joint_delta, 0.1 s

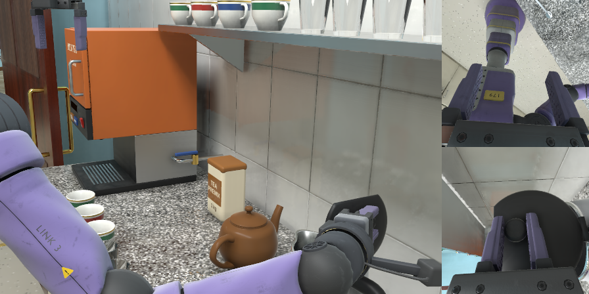R joints -3 39 65 72 94 -51 16, 287 -582 292, 96 -26 -5, -7 -8 -99, 23. L joints 133 -11 -90 39 125 -115 58, 323 -66 521, 0 0 -100, 0 -100 0, 68. Torso joints 537. Camera -342 -566 568, 91 30 -27, 31 -95 1

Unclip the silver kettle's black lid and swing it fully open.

R496501500501497500503477 L500498500499500500500500
